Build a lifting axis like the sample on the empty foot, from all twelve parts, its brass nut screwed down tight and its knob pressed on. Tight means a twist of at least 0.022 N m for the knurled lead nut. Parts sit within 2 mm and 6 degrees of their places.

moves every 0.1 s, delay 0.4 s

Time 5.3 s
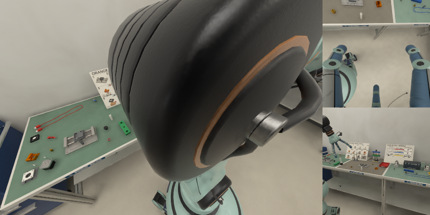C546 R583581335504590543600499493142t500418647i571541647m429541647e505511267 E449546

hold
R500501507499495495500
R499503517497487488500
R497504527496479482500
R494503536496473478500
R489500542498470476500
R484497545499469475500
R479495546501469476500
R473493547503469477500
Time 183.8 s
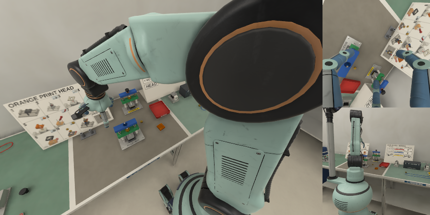C548 R428596326464592516448466578105t500436647i550529647m449530647e523511276 E469548

R480492465504491512500t500508500i488493487m510494489
R490500470501494506500t500511496i490494490m511494489
R496503479500496502500t500512492i490495494m510495492
R498502488t500512490i497499498m508496496
Rt500512490i496498500m502499499
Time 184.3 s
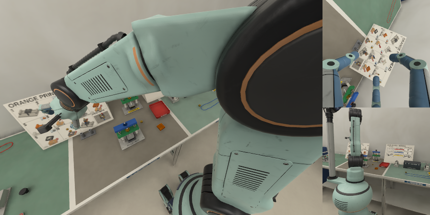C548 R405583313428566523458433562073t500448646i535520643m463521644e527509271 E469548

R500501499t500510493m503498499
Rt500508496i498498500
Rt500503501i498498499m503498499
Rt500500501i491494494m509495495
Rt500498500i500500499m500500501
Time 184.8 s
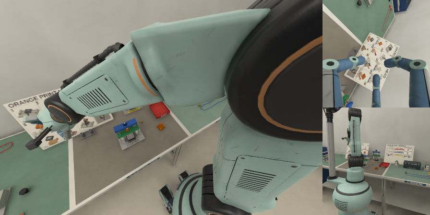C548 R402583303424562519458430558043t500466636i524514633m477514633e527509270 E469548

Rt500502499i502501501m498501501
Rt500503499 B500503500
B501507500
B501512500
B502518500
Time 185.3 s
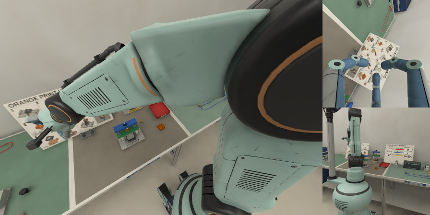C548 R402583303424562519458430558029t500472634i517510630m482510630e527509270 E469548

B503522500
B503526500
B503529500
B503533500
B504534500
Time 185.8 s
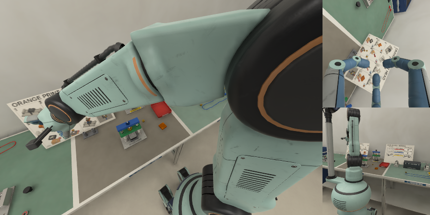C548 R402583303423562518458430558034t500475633i521512633m478512632e527509270 E469548

B504536500
B504537500
R500500500 B504537500
B504536500
B504535500
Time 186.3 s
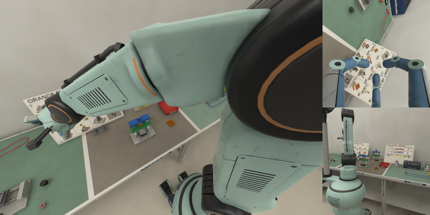C548 R402583303424562519458430558034t500475633i522512633m478513632e527509270 E469548

B503532500
B503529500
B503526500
B502523500
B502518500
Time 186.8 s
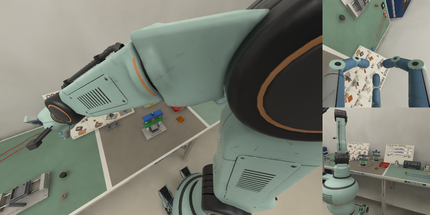C548 R402583303424562519458430558034t500475633i522512633m478513632e527509270 E469548

B502513500
B501508500
hold
hold
hold
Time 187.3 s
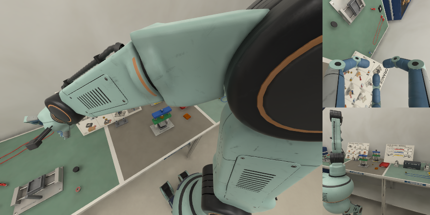C548 R402583303424562519458430558034t500475633i522512633m478513632e528509271 E469548

hold
hold
hold
hold
R494504493499499500500
